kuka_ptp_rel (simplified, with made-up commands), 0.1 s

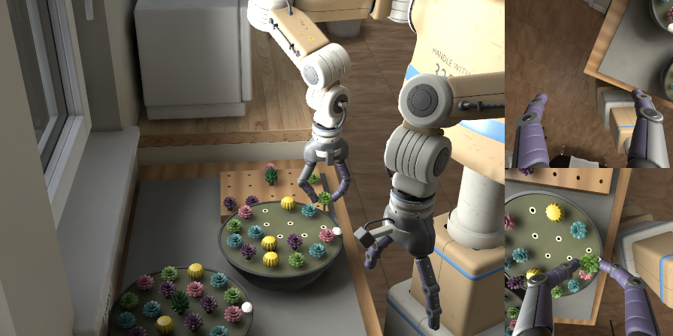R joints 95 22 -115 125 -69 -9 30, 276 -186 171, -1 -1 -100, -94 35 0, 26, tips 0 -21 145, 0 22 146. L joints 118 24 -121 96 -68 23 -111, 419 234 299, 0 0 -100, 0 -100 0, 126, tips 0 75 146, 0 -74 147. Torso joints 629. Base. Camera 956 805 982, -39 -76 -53, -88 47 -2

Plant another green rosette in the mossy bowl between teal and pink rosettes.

R: PTP_REL {A1 -1.15, A2 -0.35, A3 -0.47, A4 -0.91, A5 0.49, A6 -1.29, A7 -0.73}
R: GRIP(11.4)
